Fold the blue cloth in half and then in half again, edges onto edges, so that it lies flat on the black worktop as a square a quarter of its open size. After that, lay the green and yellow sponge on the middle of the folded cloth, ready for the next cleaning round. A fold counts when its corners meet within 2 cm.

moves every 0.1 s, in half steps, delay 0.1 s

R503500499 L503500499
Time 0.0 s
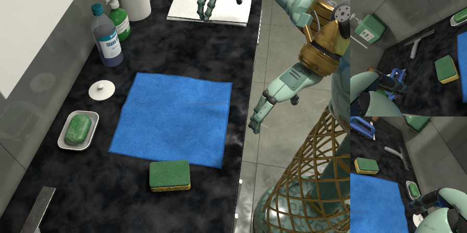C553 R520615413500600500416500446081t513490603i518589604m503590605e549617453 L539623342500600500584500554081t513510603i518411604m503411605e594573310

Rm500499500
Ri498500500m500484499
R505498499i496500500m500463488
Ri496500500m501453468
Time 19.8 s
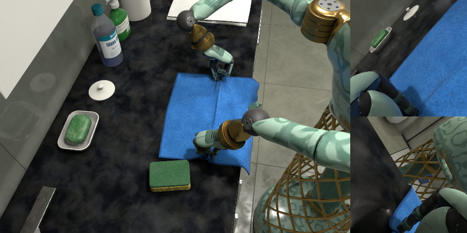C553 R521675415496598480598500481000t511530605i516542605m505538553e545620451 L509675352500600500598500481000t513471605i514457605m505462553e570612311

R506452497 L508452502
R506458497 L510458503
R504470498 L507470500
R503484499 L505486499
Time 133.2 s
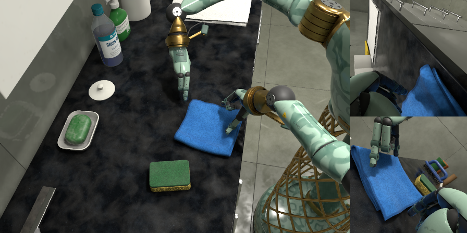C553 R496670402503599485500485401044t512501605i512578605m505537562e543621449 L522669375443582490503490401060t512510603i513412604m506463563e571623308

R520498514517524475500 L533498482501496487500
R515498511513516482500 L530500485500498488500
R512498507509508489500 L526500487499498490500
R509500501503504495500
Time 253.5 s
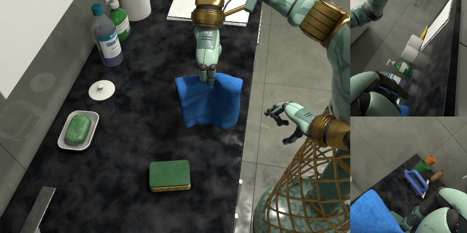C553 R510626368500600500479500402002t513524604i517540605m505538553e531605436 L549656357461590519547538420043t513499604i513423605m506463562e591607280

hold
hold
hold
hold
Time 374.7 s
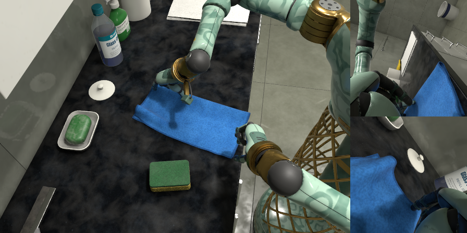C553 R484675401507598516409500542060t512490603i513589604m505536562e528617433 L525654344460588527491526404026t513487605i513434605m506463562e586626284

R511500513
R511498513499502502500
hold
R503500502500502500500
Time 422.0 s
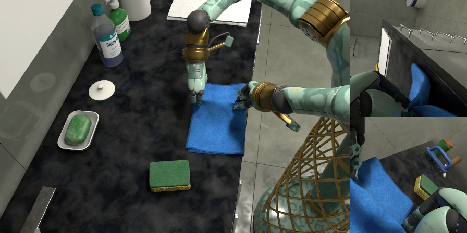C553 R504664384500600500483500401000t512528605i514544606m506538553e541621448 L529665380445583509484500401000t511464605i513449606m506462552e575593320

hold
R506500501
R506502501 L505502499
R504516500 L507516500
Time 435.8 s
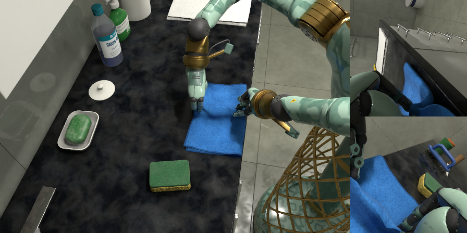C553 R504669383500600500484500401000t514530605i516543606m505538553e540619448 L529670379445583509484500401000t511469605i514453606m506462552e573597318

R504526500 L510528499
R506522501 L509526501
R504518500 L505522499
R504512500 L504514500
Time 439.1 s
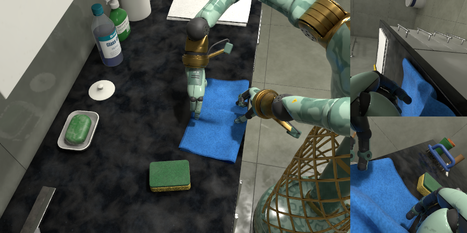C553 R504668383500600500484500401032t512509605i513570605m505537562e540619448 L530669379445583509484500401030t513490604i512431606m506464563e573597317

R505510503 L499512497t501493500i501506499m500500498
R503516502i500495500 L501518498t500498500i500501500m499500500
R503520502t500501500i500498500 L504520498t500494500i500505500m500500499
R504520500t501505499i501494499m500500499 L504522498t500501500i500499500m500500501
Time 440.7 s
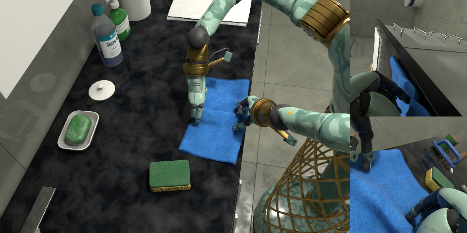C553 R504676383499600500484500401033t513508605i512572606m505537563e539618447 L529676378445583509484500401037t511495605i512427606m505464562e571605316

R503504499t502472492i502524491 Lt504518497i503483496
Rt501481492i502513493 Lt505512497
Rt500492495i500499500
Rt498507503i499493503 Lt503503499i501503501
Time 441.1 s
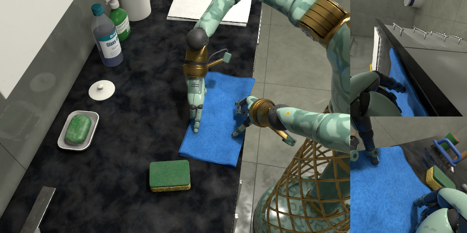C553 R504677383500600500484500401078t515476597i514597600m505537563e539618446 L529677378445583509484500401065t512513602i513408603m505464562e571605316

Rt499513506i499493503 Lt501494502i500512504m500500499
Rt499512506i500496502 Lt500487504i499517505m500500497
Ri500497501 Lt501487504i500516504
Rt499504502 Lt501489503i501513502m500500497
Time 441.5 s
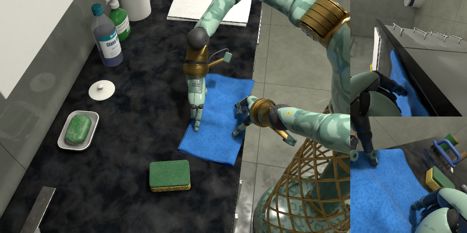C553 R504676383500600500484500401064t513487602i513589604m505537563e539618447 L529676378445583509484500401055t511508604i512417606m505463561e571605315

R503500502t499503501 L503502499m500500497
R503488502t500503501 L501492498t502494501i501507500
R503476499 L502480497t502495501i501506500m500500497
R504472498i500501500 L504474498t501498501i500502500
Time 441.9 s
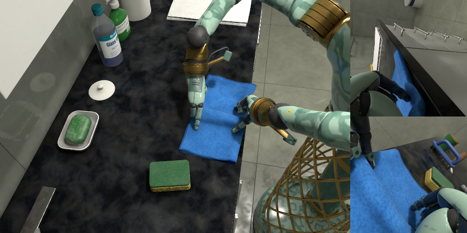C553 R504674383500600500484500401059t513490603i513588604m505537563e540619447 L529675378445583509484500401041t512499606i512428607m505463557e571604316

R507472500t500499500 L507474500t500506499i500488499m500500505
R509482501 L507484500t500507498i500488499m500500505
Li500491498m500500505
R504498500 Li500497499
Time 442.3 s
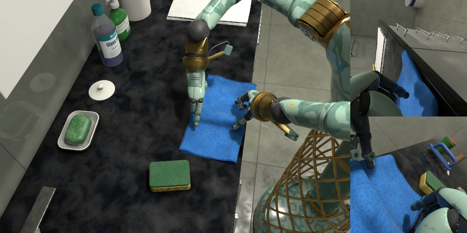C553 R504670383500600500484500401061t513489603i513589604m505537563e541620448 L529671378445583509484500401050t513503605i512418606m505464561e573599317

hold
R503498502t500505501i500496501 L504498498t500496500i500504500m500500501
R513488510500502500500t500513501i500489501 L501486491501502498500t500488500i500512500
R524478519500506500500t500513501i500489501 L493478480499504497500t500488500i500512500
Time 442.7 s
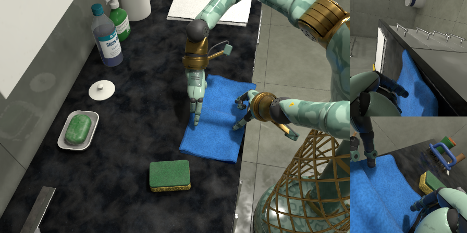C553 R504670384500600500483500401057t513491604i513586605m505537563e541620448 L529670378445583509484500401049t513503605i512420605m505464562e573599317

R537484536500510500500i500487500 L484486465499506495500t500489500i500511500e509476524
R545496550500514500500t500506499i500487500 L474496450498508492500t500499500i500501500e500498512
R549502554500518500500t500504498i500493500 L467500441498510492500t500495500i500506500m500500499e493514500
R549504554503518499500t500509499i500495500 L468504440498510492500t500497500i500504500m500499500e489524498
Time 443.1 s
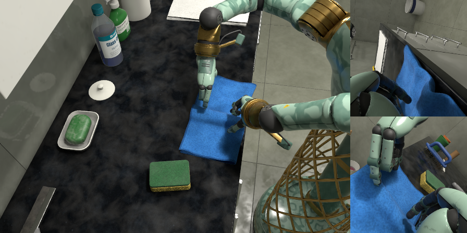C553 R511667392499600499475499403036t513504605i513569605m505537563e551635452 L524667370450586511478500402033t513492605i512430605m505464562e574594320

R545510550503516499500t500502500i500496500m500500499 L475512448497510494500m500499500e487532499
R539516541501514498500t500506500i500491499m500500497 L481520461499508495500t500501500m500500501
R524524526t500499500i500499500m500500499 L492526479t500496499i500505499m500500499
R511530509t500505500i500497500 L501530494498500499500t500498500i501500500m500501500
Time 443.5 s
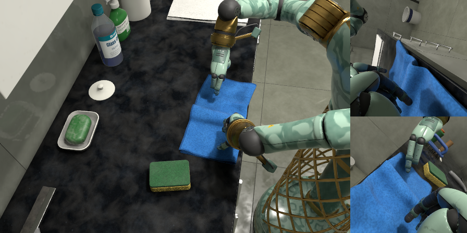C553 R520670402500600499464499407027t513510604i513563605m505537561e567646453 L518671360455588514472501404028t513490605i512435605m505463563e572600318

R504532500t500502500i500503500m500500502 L503530499t500496500i500503500
R503528499i500502500m500500501 L504526500t500499500i500498500
R503516499 L504514500i500498500
Lt501501500
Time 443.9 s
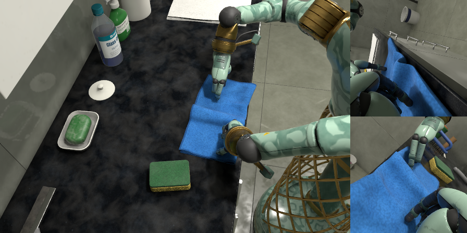C553 R520676403500600500464500407025t513512604i513564605m505537562e571647452 L518676359455588513472500404024t511487604i512437605m505464562e571604318

L503506499
Li500497500
R500504500t501501500i500502500 Lt503501500i501497500
R500504500500498500500i500502501 L503506499
R499504502500496500500e497506498 L502506497500498500500i501497501
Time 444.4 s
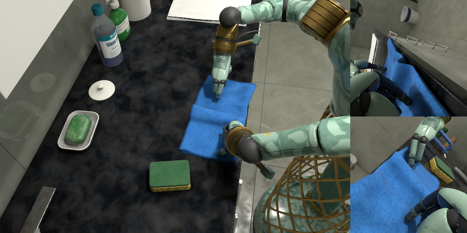C553 R520676403500600500464500407025t513513604i513565605m505537562e570647452 L518676359455588513472500404024t511486604i512435605m505464562e571605318

R499504506500492500500e495506497 L501506494500496500500t504501501
R497504510500488500500 L502506492500496500500t504502501
R494504510500486500500 L501506491500496500500
R494504510500486500500t499498501 L501506491498494499500t505504501
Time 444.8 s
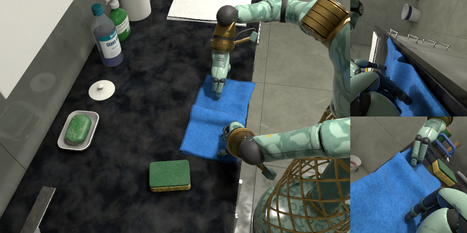C553 R520676404500600500471500404024t514515604i513567606m505537562e569647452 L518676358454588513474500403023t511484604i512433605m505464562e571605318

R497504510502486501500 L502506489498494499500t505505501i502500500
R498504508502488501500t499497501 L502506489t505506500
R499504506500492500500t499496500i500499499 L502506492500496500500t505506500i502501500
R498506503501494498500t498495500 L501506494t505507500
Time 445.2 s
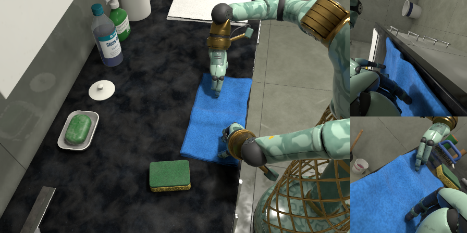C553 R519676406499600500479500402024t514516605i513567606m505537562e568646453 L518676357454588511477500403024t512485604i513433605m505464562e571604317

Ri499498500
hold
Rt498496500 L501508498t504506501
Rt498496500i500499500 Li500500501
R500504500 Lt504506501
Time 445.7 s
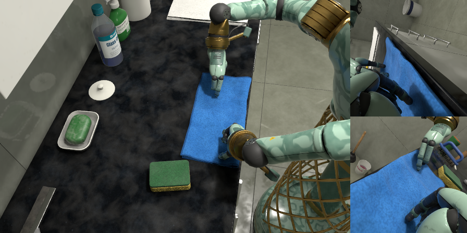C553 R519676406500600500481500402025t513514605i512566606m505537562e567645453 L518676356454588510479500402025t513486604i513434605m505464562e571604316

R501500503t499496500 L500504496
R501494503t499496500i501499500 L500498493i500499500
R501480498 L500482496t503506500
R498466492t500498500i501500500 L505468503i500498499
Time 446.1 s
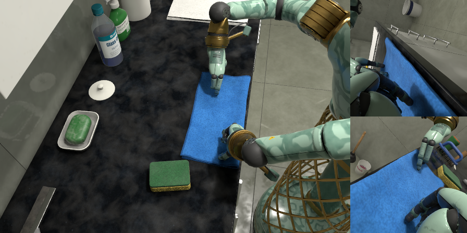C553 R518675407500600500481500402027t512511604i512565605m505537562e567645453 L518675356454588510478500402027t515488605i513435606m505464562e571603316

R490464473t501502500 L522466527501500503500t499500500
R478472455499502502500t501503500i500501500 L537472552500500507500t497496500
R471478443e439466494 L542480566502500508500
R465482440e433458488 L542484571504500509500i500501500
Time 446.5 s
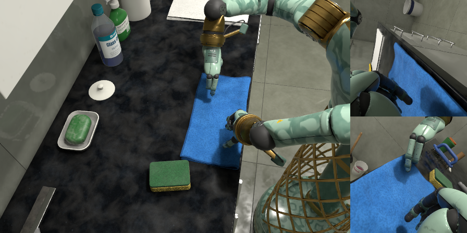C553 R514668400500600500481500402026t512512604i513565605m505537562e560641453 L522669363451587510479499402029t514490605i513434605m505464562e574596318

R464484439 L539486567502500508500
R466486443499502502500 L536486561503500506500
R477488456 L528490547503500506500
R487492471 L522492529
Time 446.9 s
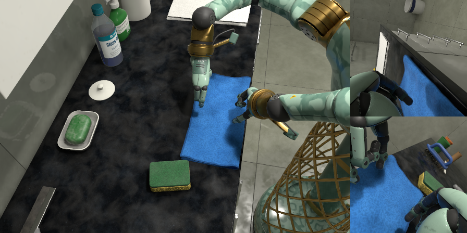C553 R506665388500600501480501402026t512513604i513566605m505537562e546629451 L529665378447584511479500402026t513488605i513435605m505464562e575593320

R495496485 L514496515
hold
hold
hold
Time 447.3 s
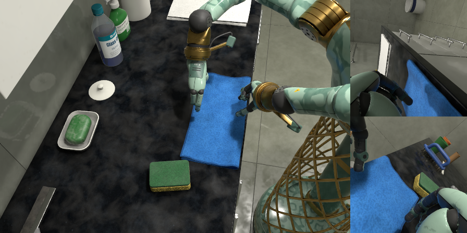C553 R505664385500600500480500402026t512513604i513566605m505537562e543624449 L531665381446583511479500402026t513488605i513435605m505464562e575593321

R503518502 L500518496
R502536501500502500500 L499536495
R503542499 L500542496
R503538499 L502540497
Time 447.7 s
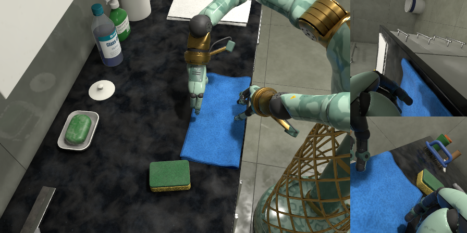C553 R504669385500600500479500402026t512513604i513566605m505537562e543624449 L530670380446583512479500402026t513488605i513435605m505464562e573597320

R504532500 L504534498
R504526500 L505528499
R506516501 L505516499
Lt500499499
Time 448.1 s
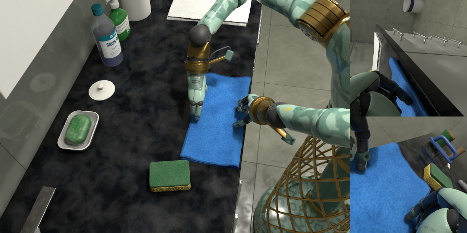C553 R504676385500600500479500402026t512512604i513565605m505537562e542623449 L530676380445583512479500402026t512488605i513435605m505464562e571604318

hold
Rt502500500 Lt502499500i500499501
hold
Lt503498500
hold
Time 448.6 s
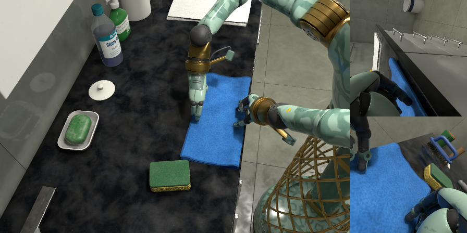C553 R505676385499600500479500402026t512513604i513566605m505537562e542623449 L530676380445583512479500402026t511488604i512435606m505464562e571604318

Rt502505500i500495500 Lt502494500i501506500
Rt501505500
R503504499 Li501507500
R503504499t501504500i500495500 Lt501496500i501507499
Rt501504500i500495500 L501506498t501496500i501507499
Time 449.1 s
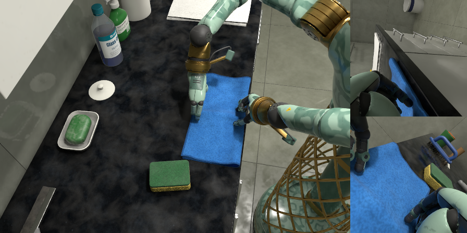C553 R505676385500600500479499402022t512515604i512563605m505537562e542623449 L530676380445583512479500402021t512484604i512437606m505464562e571604318

Ri500495500 Li501507499
Rt500504500i500494500 Lt502496500i501505500
Rt500504500i500494500 Lt502496500i501505500
R503504502t500504500i500493500 Lt502496500i501505500
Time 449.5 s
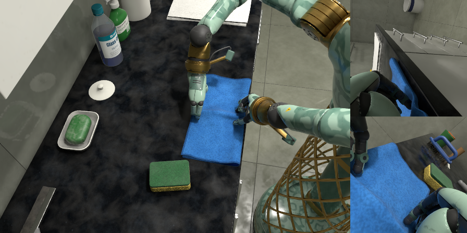C553 R505676385500600500479500402018t512517604i512560606m505537562e542622449 L530676380445583512479500402016t511481604i512442605m505464562e571604318

Rt501504500i501493500 Lt502496500i501506500
Rt501505500i501492499 Lt502495500i501506500
Ri501492499 Lt501495500i501507500
Rt500505500i501492499 Li501508499
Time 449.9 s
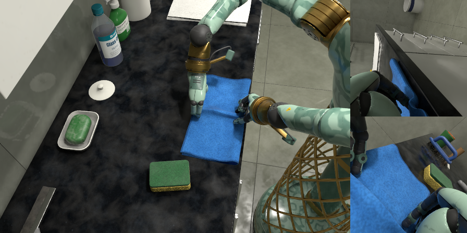C553 R505676385500600499479499402012t512521604i513554606m505537562e542623449 L530676380445583512479500402011t511478604i512444606m505464562e571604318

Rt500505500 Lt501495500i501509499
Rt500505500i501495500 Lt501495500i501509499
Rt500505500i501495500 Lt501495500i500503499
Rt500506500i500495500 Lt501494500
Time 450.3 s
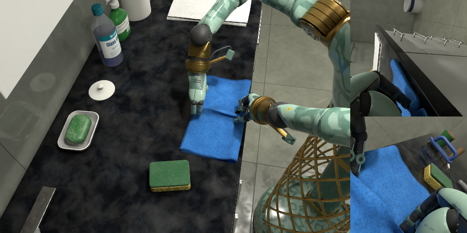C553 R505676386500600500479500402005t512524605i513547606m505537562e542623449 L530676381445583512479501402005t511474605i513448606m505464562e571604318

Rt500507500i501494499 Lt501494500
Rt500503499i501493498 Lt501493499
Rt501508498i501494498 Lt502492499
Rt501512496i501490496m500500498 Lt502492499
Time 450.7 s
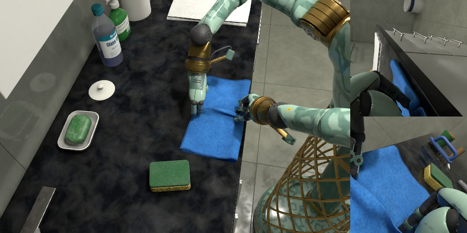C553 R505675386500600500479500402001t512526606i514543606m505537562e542623449 L530676380445583512479500402003t511470605i513447606m505464562e571604318

Rt501514496i502489496m500500497
Lt502493498i501507498
Ri502489496m500500497 Lt503489496i502512497m500500498
Lt503488495i502514496m500500497
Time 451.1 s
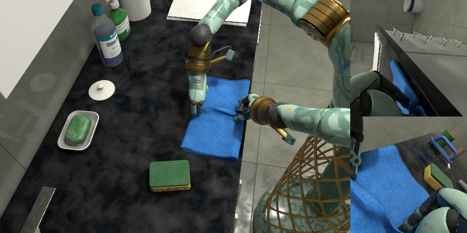C553 R505676386500600500479500402000t512527605i515542605m505537560e542623449 L530676380445583512479500402000t511467605i513447606m505464562e571604318

Rm500500497 Lt503490496
Lm500500497
Rm500500497 Lm500500497
hold
Rm500500498 Lm500500497
Rm500501498
Lm500500497
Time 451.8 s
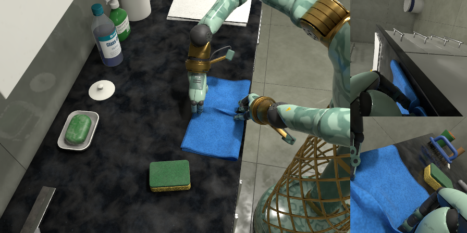C553 R505676386500600500479500402000t512527605i515541605m505537554e542623449 L530676380445583512479501402000t511466604i513450606m506464556e571604318

hold
hold
Lm500499499
Lm500499499
Lm500499499
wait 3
R503502499 L502504497
R503488499 L502490497
R503474499t502514496 L501474498
